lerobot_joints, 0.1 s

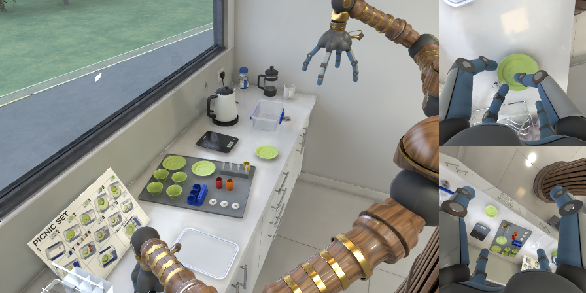R joints 78 92 -61 116 105 -115 -48, 516 -453 565, 0 0 -100, 0 100 0, 195, tips 0 -110 179, 109 0 179, 0 109 179, -109 0 179. L joints 68 73 -104 83 75 -74 60, 668 521 85, 0 -1 -100, -77 -64 0, 24, tips 0 17 179, 57 0 179, 0 -26 182, -103 0 180. Torso joints 502. Base. Camera 152 879 1102, 47 -67 -57, -82 -57 -2
{"right_j1.pos": 77.9, "right_j2.pos": 91.7, "right_j3.pos": -60.7, "right_j4.pos": 115.9, "right_j5.pos": 105.3, "right_j6.pos": -115.2, "right_j7.pos": -48.1, "right_grip.pos": 100, "right_thumb_x.pos": 0.0, "right_thumb_y.pos": -109.6, "right_thumb_z.pos": 178.9, "right_index_x.pos": 109.4, "right_index_y.pos": -0.1, "right_index_z.pos": 179.0, "right_middle_x.pos": 0.0, "right_middle_y.pos": 109.4, "right_middle_z.pos": 179.0, "right_ring_x.pos": -109.4, "right_ring_y.pos": -0.1, "right_ring_z.pos": 179.0, "left_j1.pos": 67.6, "left_j2.pos": 73.3, "left_j3.pos": -104.2, "left_j4.pos": 83.2, "left_j5.pos": 74.7, "left_j6.pos": -74.2, "left_j7.pos": 59.7, "left_grip.pos": 12, "left_thumb_x.pos": 0.0, "left_thumb_y.pos": 17.4, "left_thumb_z.pos": 178.9, "left_index_x.pos": 57.3, "left_index_y.pos": 0.0, "left_index_z.pos": 179.1, "left_middle_x.pos": 0.0, "left_middle_y.pos": -25.9, "left_middle_z.pos": 182.2, "left_ring_x.pos": -103.1, "left_ring_y.pos": 0.0, "left_ring_z.pos": 179.7, "t1.pos": 502.2, "forward.pos": 0.0, "left.pos": 0.0, "turn_left.pos": 0.0}

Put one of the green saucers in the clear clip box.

{"right_j1.pos": 77.9, "right_j2.pos": 91.7, "right_j3.pos": -60.7, "right_j4.pos": 115.9, "right_j5.pos": 105.3, "right_j6.pos": -115.2, "right_j7.pos": -48.1, "right_grip.pos": 100, "right_thumb_x.pos": 0.0, "right_thumb_y.pos": -109.6, "right_thumb_z.pos": 178.9, "right_index_x.pos": 109.3, "right_index_y.pos": -0.1, "right_index_z.pos": 179.0, "right_middle_x.pos": 0.0, "right_middle_y.pos": 109.3, "right_middle_z.pos": 179.0, "right_ring_x.pos": -109.3, "right_ring_y.pos": -0.1, "right_ring_z.pos": 179.0, "left_j1.pos": 67.6, "left_j2.pos": 73.2, "left_j3.pos": -104.3, "left_j4.pos": 83.2, "left_j5.pos": 74.6, "left_j6.pos": -74.2, "left_j7.pos": 59.7, "left_grip.pos": 8, "left_thumb_x.pos": 0.0, "left_thumb_y.pos": 17.4, "left_thumb_z.pos": 179.0, "left_index_x.pos": 57.1, "left_index_y.pos": 0.0, "left_index_z.pos": 179.1, "left_middle_x.pos": 0.0, "left_middle_y.pos": -15.9, "left_middle_z.pos": 179.2, "left_ring_x.pos": -106.7, "left_ring_y.pos": 0.0, "left_ring_z.pos": 178.8, "t1.pos": 502.2, "forward.pos": 0.0, "left.pos": 0.0, "turn_left.pos": 0.0}
